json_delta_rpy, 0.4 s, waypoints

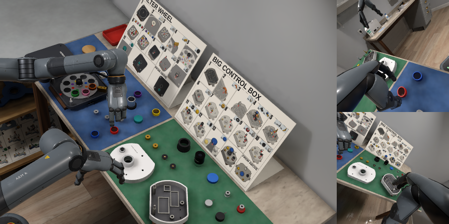R 465 -318 1073, 0 0 -100, 100 0 0, 96, tips 17 -13 122, 29 106 123, 6 107 125, -18 107 121. L 607 27 931, 0 1 -100, 16 99 1, 24, tips 17 -19 124, 26 -74 125, 6 -44 75, -13 -40 67. Base. Camera 291 -1117 2180, 30 64 -71, 93 -35 8

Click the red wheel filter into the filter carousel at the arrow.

{"right": {"position": {"x": -0.1, "y": 0.0, "z": 0.6}, "rotation": {"roll": 0.1, "pitch": 0.0, "yaw": 0.0}}, "left": {"position": {"x": 5.4, "y": -8.4, "z": -36.0}, "rotation": {"roll": -0.2, "pitch": -0.3, "yaw": 0.1}, "thumb": {"thumb_x": 0.2, "thumb_y": -0.2, "thumb_z": 0.0}, "index": {"index_x": -0.1, "index_y": -0.1, "index_z": 0.0}, "middle": {"middle_x": 0.0, "middle_y": 0.1, "middle_z": 0.0}, "ring": {"ring_x": -0.1, "ring_y": 0.0, "ring_z": -0.5}}, "base": {"forward": -0.2, "left": 0.0, "turn_left": 0.0}}
